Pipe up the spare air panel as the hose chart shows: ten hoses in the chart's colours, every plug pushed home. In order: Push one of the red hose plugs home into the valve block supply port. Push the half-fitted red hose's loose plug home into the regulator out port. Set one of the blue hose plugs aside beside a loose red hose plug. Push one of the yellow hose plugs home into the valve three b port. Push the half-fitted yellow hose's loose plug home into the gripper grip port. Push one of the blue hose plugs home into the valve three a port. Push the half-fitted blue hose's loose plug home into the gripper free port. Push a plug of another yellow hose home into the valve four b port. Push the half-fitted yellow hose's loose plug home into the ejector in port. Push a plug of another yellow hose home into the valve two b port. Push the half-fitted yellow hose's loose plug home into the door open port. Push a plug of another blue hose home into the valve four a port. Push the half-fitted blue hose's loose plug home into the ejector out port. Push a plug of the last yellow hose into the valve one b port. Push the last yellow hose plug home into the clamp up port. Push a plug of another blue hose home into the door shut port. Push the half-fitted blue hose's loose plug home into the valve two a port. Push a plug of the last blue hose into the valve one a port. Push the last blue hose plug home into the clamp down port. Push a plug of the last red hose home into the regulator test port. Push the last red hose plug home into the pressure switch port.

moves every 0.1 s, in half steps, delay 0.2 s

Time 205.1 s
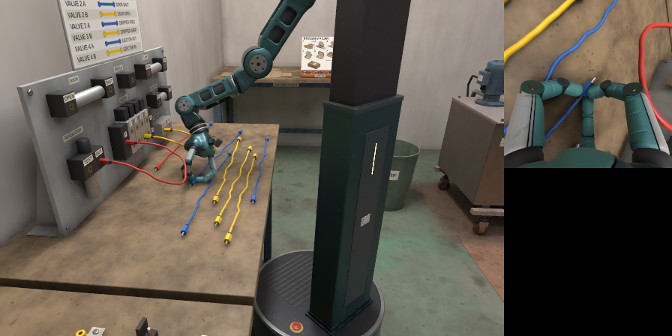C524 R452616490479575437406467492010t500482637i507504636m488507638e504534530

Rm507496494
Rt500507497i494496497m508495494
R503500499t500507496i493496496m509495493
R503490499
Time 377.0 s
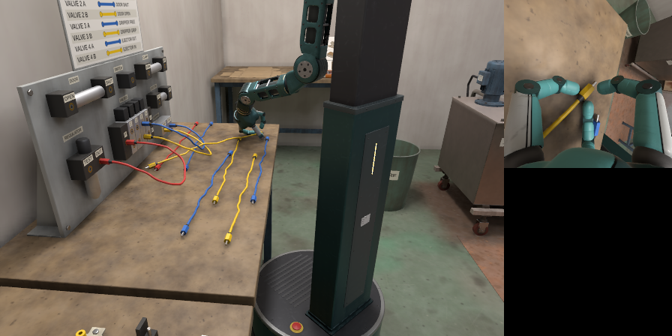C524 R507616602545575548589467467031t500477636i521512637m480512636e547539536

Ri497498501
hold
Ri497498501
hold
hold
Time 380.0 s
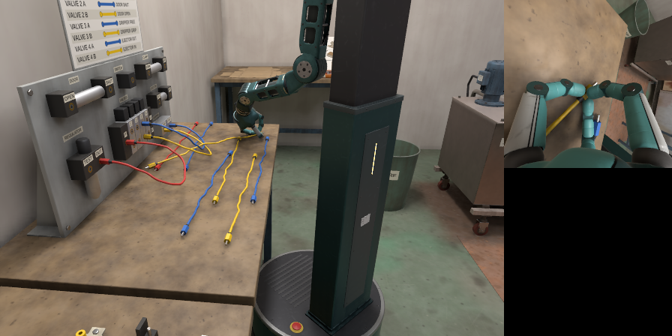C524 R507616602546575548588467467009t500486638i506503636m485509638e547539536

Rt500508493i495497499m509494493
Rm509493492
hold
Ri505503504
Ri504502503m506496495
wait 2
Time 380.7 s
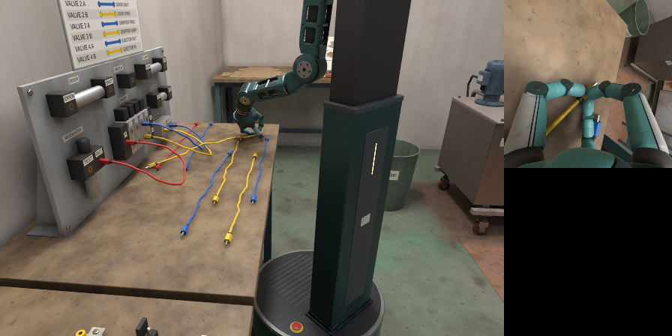C524 R507616602546575548588467467009t500486638i506503636m485509637e547539536

Rt500506495i499500501
Ri497498500
Rm504498498
hold
Ri497498500
hold
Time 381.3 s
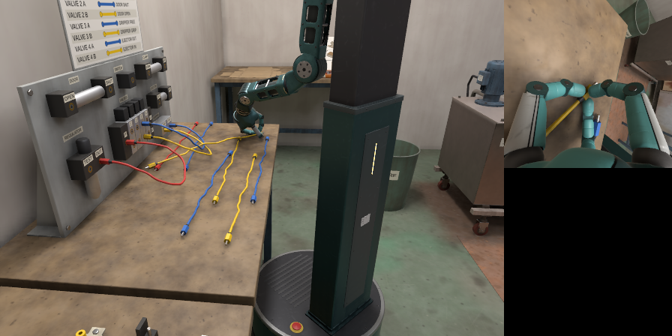C524 R507616602546575548588467467011t500486638i509505638m485509637e547539536

hold
Ri501500502m503498498
Ri497498500
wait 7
Rt500504498i495497497
Rt500506496i492496494m506496496
Rt500508495i490494492m509495494
hold
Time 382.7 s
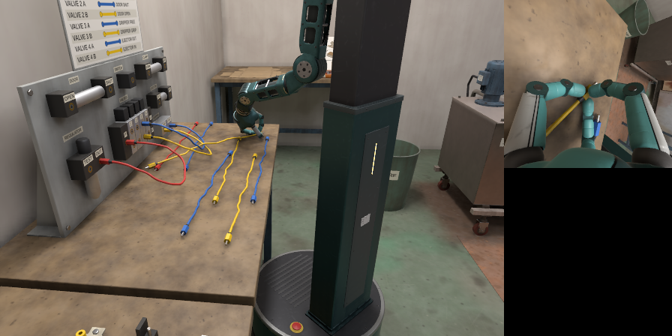C524 R507616602546575548588467467011t500486638i509505638m485509637e547539536

Rt500508494i493496496
Ri496498499
hold
Ri498499501m509494493
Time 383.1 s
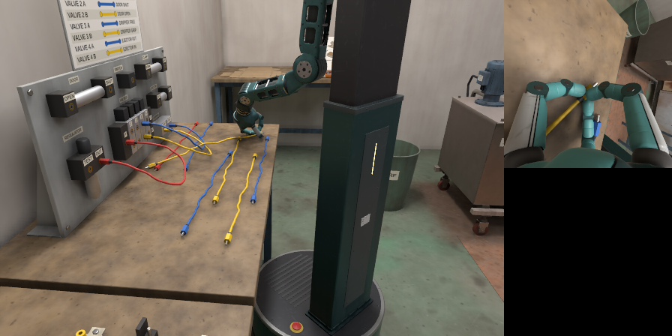C524 R507616602546575548588467467008t500486638i504502633m485509637e547539536

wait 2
Rt500512491i495497499m513491489
Rt500515487i491495495m517488484
Rt500516487m518488484
Ri491495496m517488484
Rt500516486m517488483
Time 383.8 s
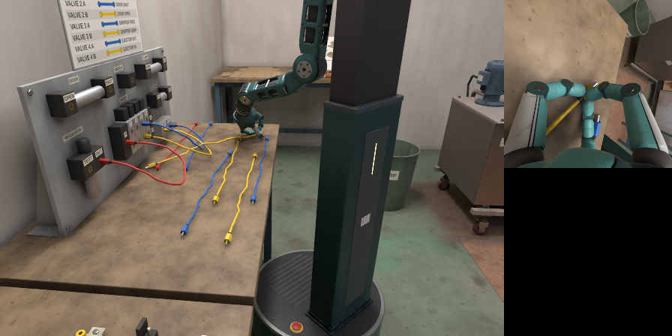C524 R507616602546575548588467467007t500486638i504502633m485509637e547539536

Ri492495497m517488483
Ri493496498m517487483
Ri493496499m517487483
Rt500516485i504503506
Ri507504506m514492488
Ri508505507
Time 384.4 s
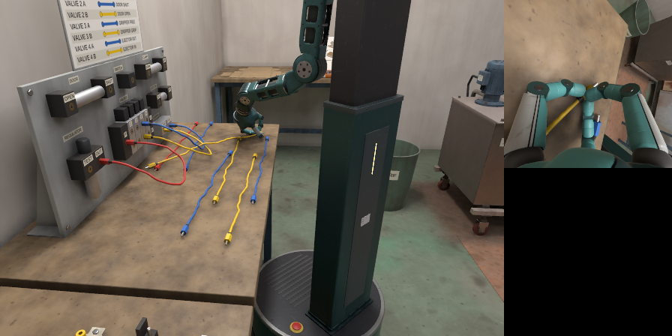C524 R507616602546575548588467467007t500487638i503502633m485509637e547539537

hold
Rt500515486i504502505
Ri499499503
Ri494497501m510495494
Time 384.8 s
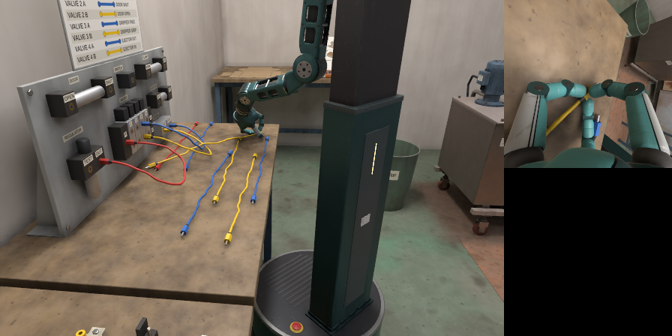C524 R507616602546575548588467467011t500488637i510506638m484509637e546539537

Ri497498502
Ri494497501
hold
Ri494497501
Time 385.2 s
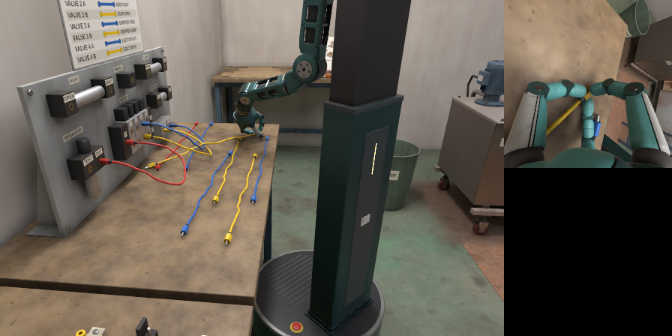C524 R507616602546575548588467467012t500488637i511506641m484509637e546539537

hold
Ri494497501
Rt500502499i490494492m502499499
Rt500504497i487492489m505497497
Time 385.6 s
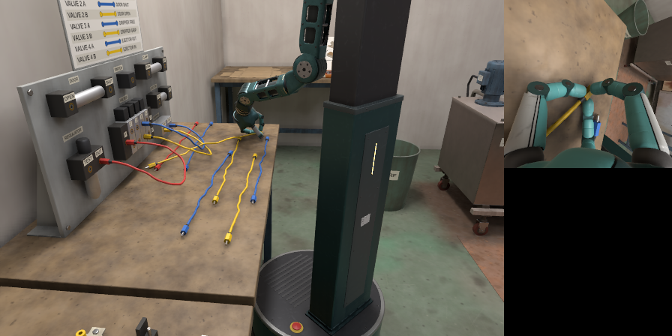C524 R507616603546574548588467467012t500488637i511506643m484509637e546539536

Rt500507496i484491486m508495495
Rt500508495i483490487m510495494
Rt500508494i486492490
Rt500509493i488493493
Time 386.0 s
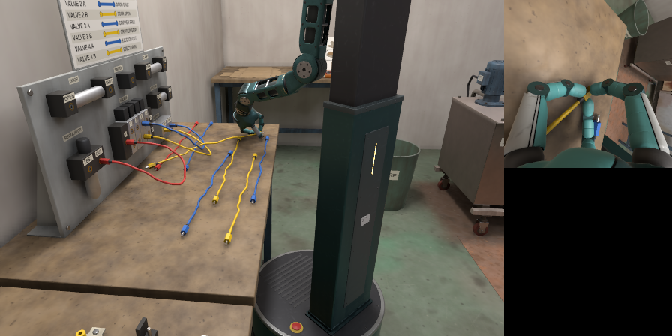C524 R507616603546574548588467467012t500487638i510506641m484509637e547539536

Ri491495496m510494493
hold
Ri494496498m510493492
hold
Ri494496499m510493492
R499500502500500500500t500510492m510492492
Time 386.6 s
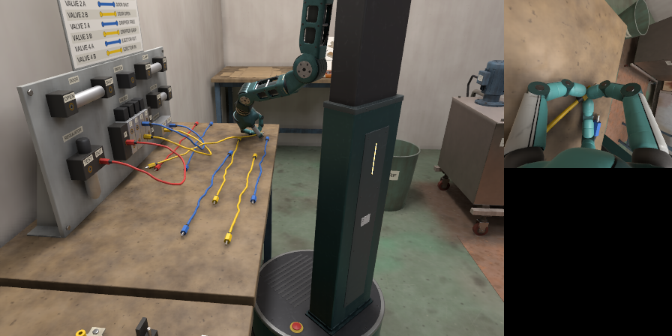C524 R507616603546575548588467467009t500487639i506503637m484509638e547539536

Rm510492492
R500502500t500510491m510492491
Rm510491491
R500500500m510491491
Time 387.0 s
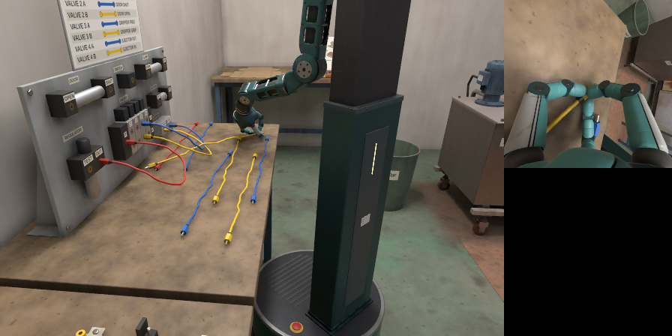C524 R507616603546575548588467467009t500487639i506503637m484509638e546539537

Rm510491491
Rm509491491
Rm509491491
Rm509492491
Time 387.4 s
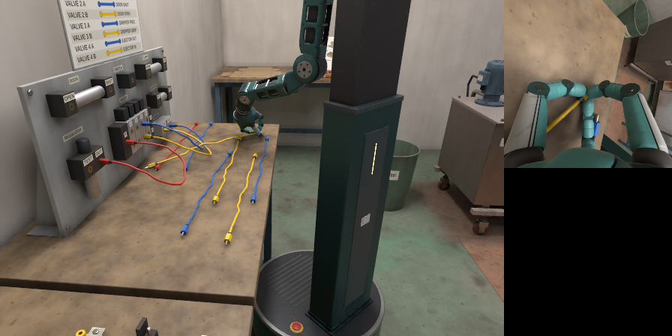C524 R507615603546575548588467467009t500487639i506503638m484509637e547539536

Rt500505496i497498499m505495496
Rt500499500i499500500m500500501
Ri501500500m499501500
Rt500498500i502501500m498501500
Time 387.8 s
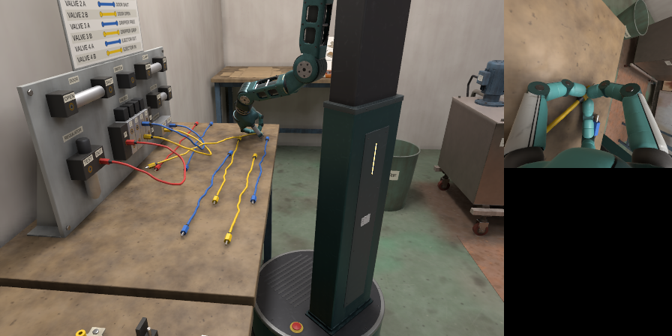C524 R507615603546575548588467467009t500487639i506503638m484509637e547539536

Rt500497500i503502501m497501500
Rt500496500i504502500m497502500
Rt500492499i512507499m493504499
Rt500491498i514508499m492505499
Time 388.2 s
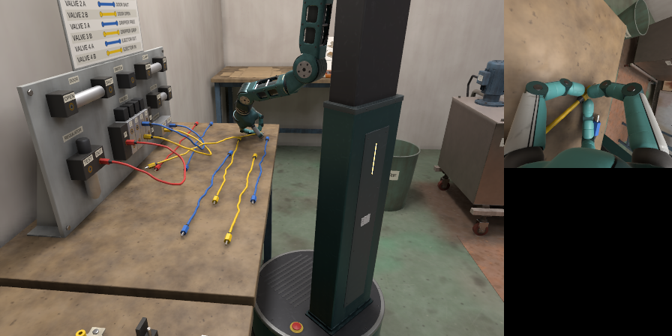C524 R507616603546575548588467467014t500484639i507504638m482511638e547539536

Rt500494498i511506499m495503499
Rm497502500
Rm498501500
hold
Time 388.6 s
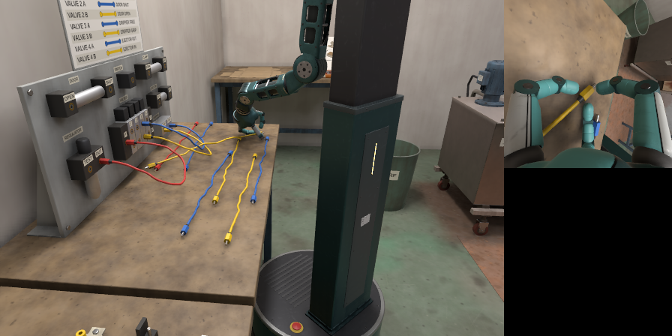C524 R507616603546575548588467467034t500476637i520512637m475514636e547539536

hold
hold
hold
hold
hold
hold
hold
hold
hold
Rm499501501
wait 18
R501502498500506500500
R503502497500510500500
R502506496m501499500
R501508498i499499499
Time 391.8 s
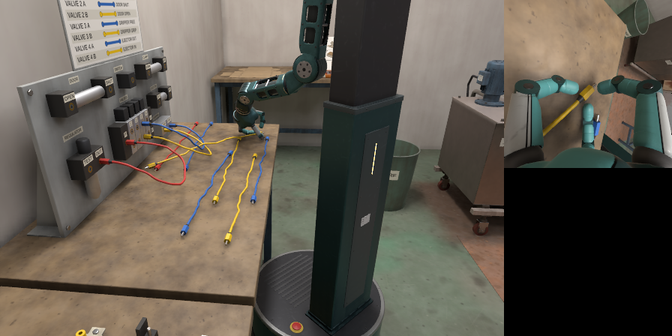C524 R507616602547575547588467466036t500476636i521512637m475515637e546539537

R501510498t500503499i496497498m504498498
R501510498500502500500t500505498i493496496m507496497
R500508500t500505497i493496496m507496496
Rm505497498
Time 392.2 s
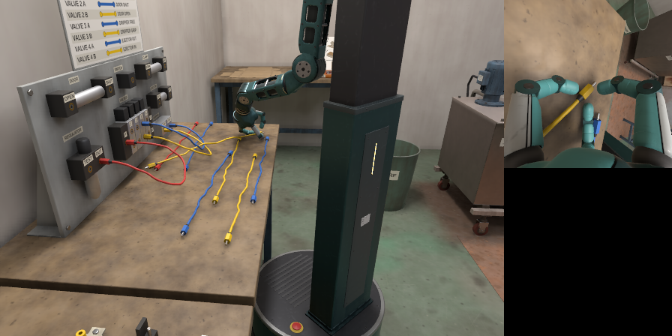C524 R507616602548575546587467464033t500476636i520512636m476514636e546539537

Rt500501500i500500501m502499500
Rt500498502i503502502m499501502
R502504501t500497503i504503503m498501503
R499504502t500497502i504502502
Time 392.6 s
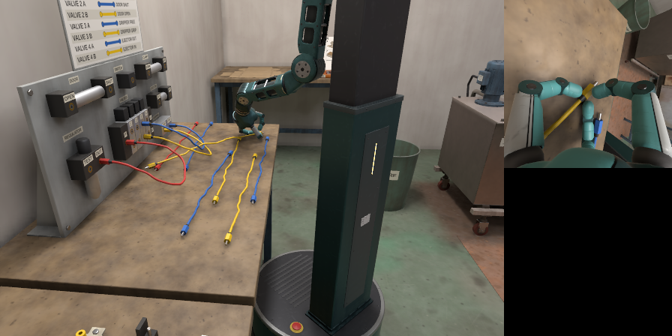C524 R507616602548575545587467463020t500481633i514508632m483510632e546539537

R498504504t500497501m497502502
Rt500497501i502501501m497502502
Rt500497501
hold
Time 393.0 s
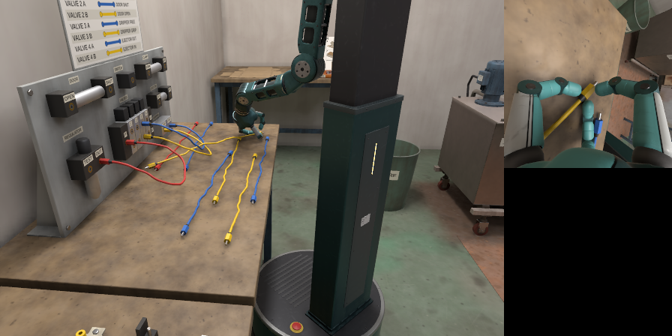C524 R507616602548575545587467463025t500480635i518510635m482510634e545539537

hold
Ri497498501
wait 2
Ri497498501
hold
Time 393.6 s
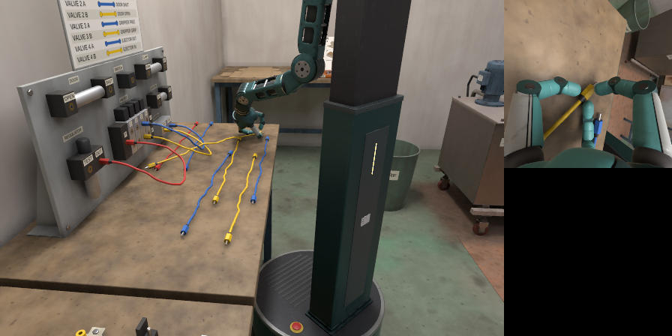C524 R507616602548575545587467463024t500479635i516509637m482511634e545539537

Ri497498501
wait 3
Rt500503503i497498501m502499501
hold
hold
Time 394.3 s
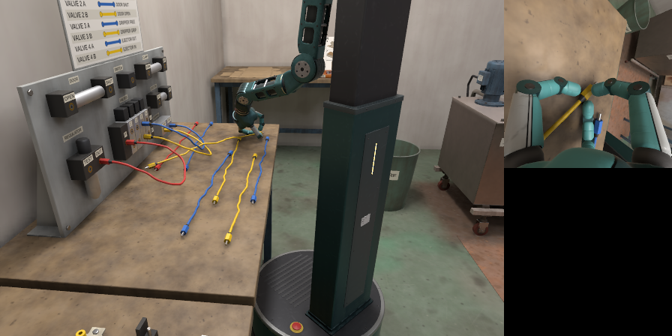C524 R507616602548575545587467463022t500479635i513507638m482511634e545539537

Ri497498501
Rt500499501
Rt500499501i497498500m500500501
Rt500500502
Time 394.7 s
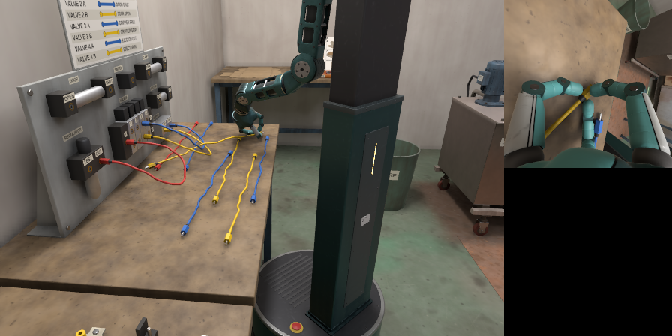C524 R507616602548575545587467463016t500482638i510506639m483510635e545539537

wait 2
Ri497498501
Rt500501501m501499500
Rt500501502
Rm502499500
Rt500509496i496498497m499500500
Rt500511495
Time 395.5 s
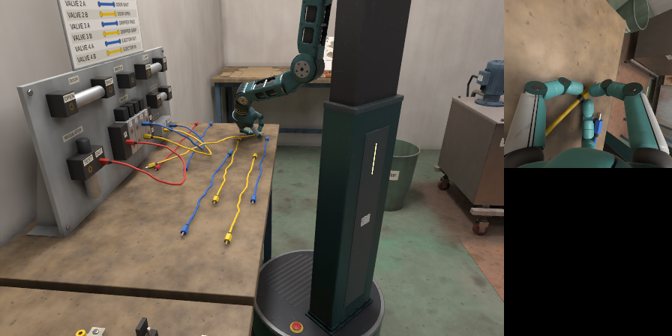C524 R507616602548575546587467463015t500483641i509505640m483510636e545539537

Rt500510496
Rt500503497i495497496m502499499
Rt500505495i492496495m506497497
Rt500506494i491495494m507496496
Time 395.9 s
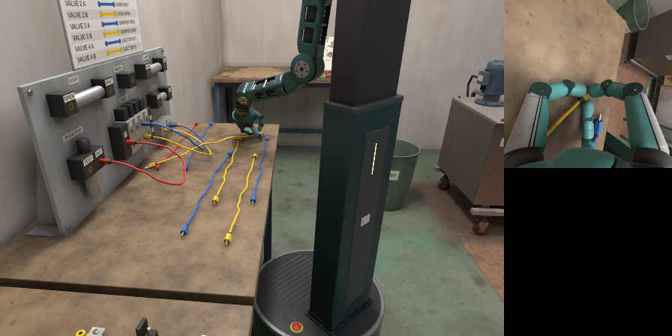C524 R507616603548575546587467463011t500489639i508505638m482510636e545539538

R503506499t500507494m508496496
Rm508495495
Rt500508493
hold
Ri495498498m509495494
hold
Ri495498500
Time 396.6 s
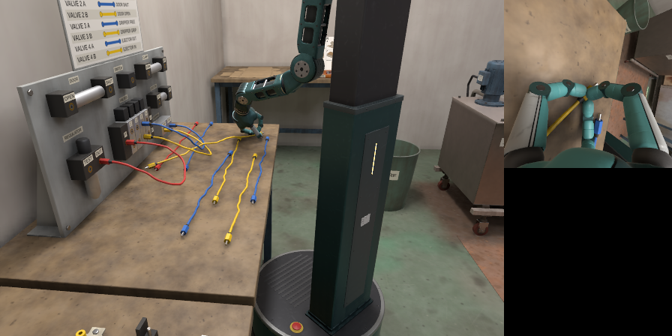C524 R507616602548575545587467463008t500488639i505503635m483510636e545539538

hold
Ri496499501m509494494
Ri503502503
Ri505503504m507496496
hold
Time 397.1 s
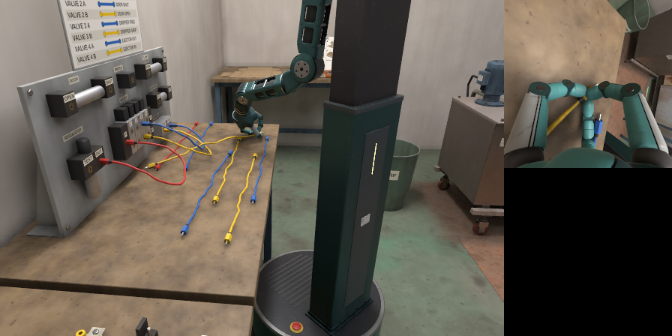C524 R507616602548575545587467463008t500488639i505503635m483510637e545539538

hold
Rt500508493i501500502
Ri498499501
Rt500507494m504498497
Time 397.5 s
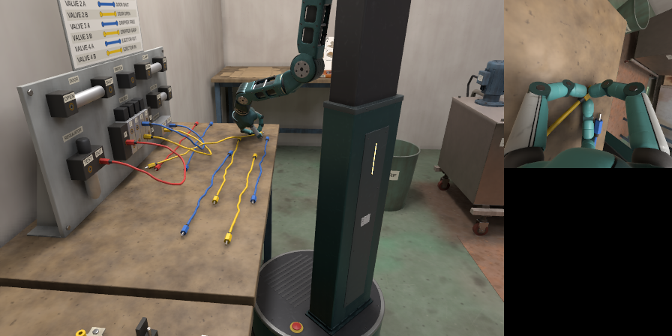C524 R507616602548575545587467463011t500489638i509505638m483510636e545539538

hold
Ri497498500
hold
hold
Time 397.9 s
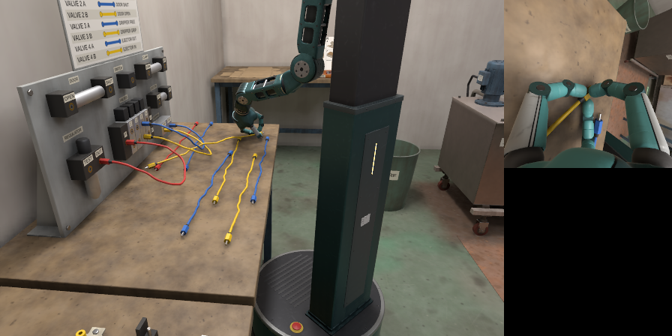C524 R507616602548575545587467463011t500489638i509505638m483510636e545539538

R503498499m503498498
R503490499
R500478500i497498500
R499470502
R500470500
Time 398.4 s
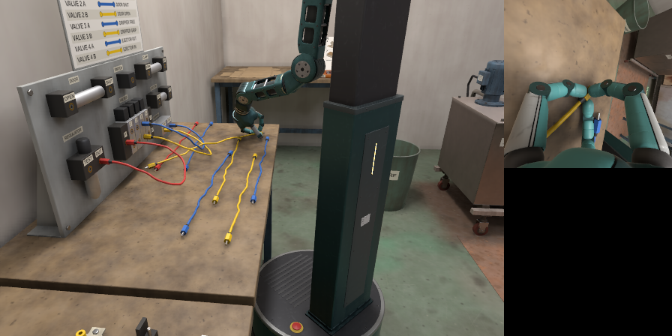C524 R507615602548575545587467463011t500489638i508505639m482510636e546539537

R500476500
R500488500
hold
hold
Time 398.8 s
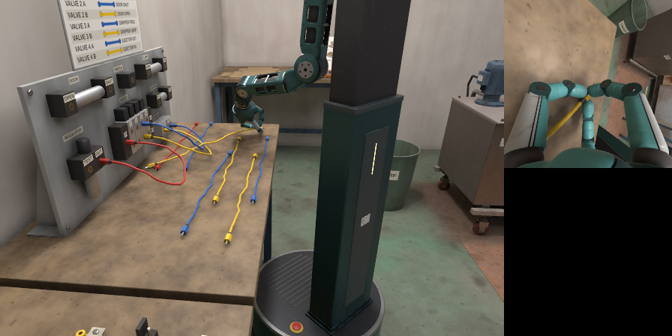C524 R507609602548575545587467463011t500489637i508505640m482511637e548539536

hold
hold
hold
hold
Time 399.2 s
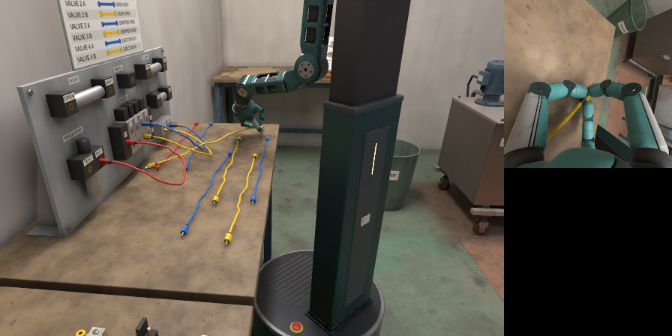C524 R507609602548575545587467463011t500490637i508504640m481511637e548539536

hold
hold
hold
hold
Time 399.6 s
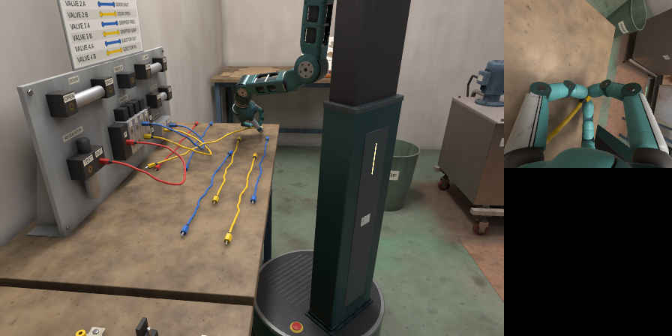C524 R507609602548575546587467463010t500490636i507504639m481511637e548539536

hold
hold
hold
hold
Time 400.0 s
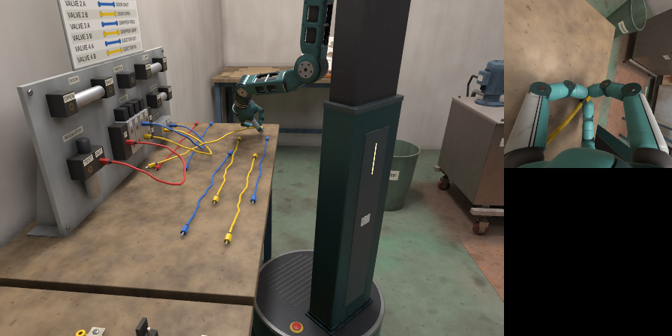C524 R507609602548575546587467463010t500491636i507504639m481511637e548539536

hold
R500508500
R499518502
R499524502
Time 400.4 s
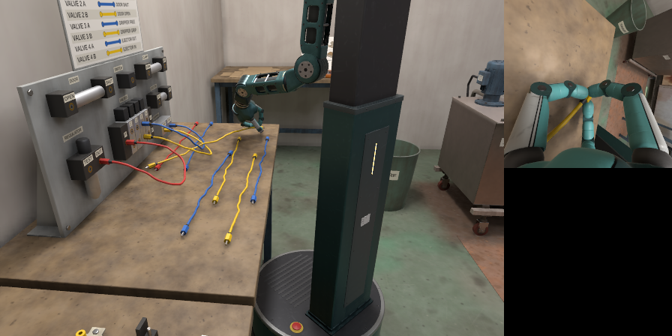C524 R507609602548575546587467463010t500491636i507504639m480511637e548539536

R500526500
R500520500500498500500
R500512500
R500506500
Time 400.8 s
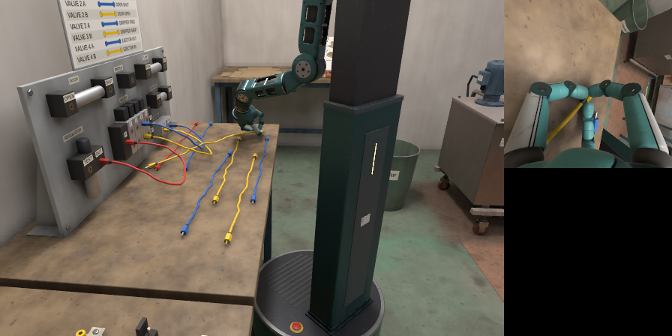C524 R507614602548575546587467463010t500491636i507504639m480511637e546539537

hold
hold
hold
Rt500502498i501500501m503498498
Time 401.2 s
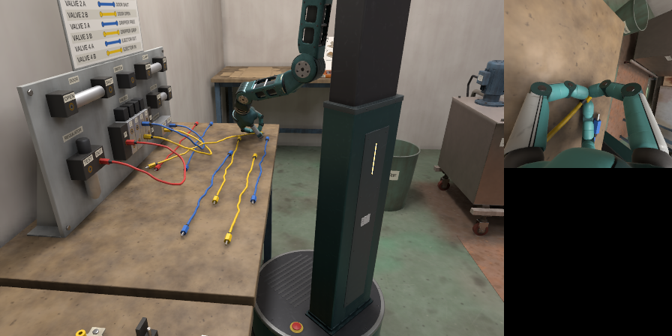C524 R507615603548575546587467463010t500492636i507504639m480511637e545539537

Rt500501500i500500501m501500500
Rt500499500i501500500m499500500
Rt500498500i501501500m498501500
Rt500497500i502501499m498501500
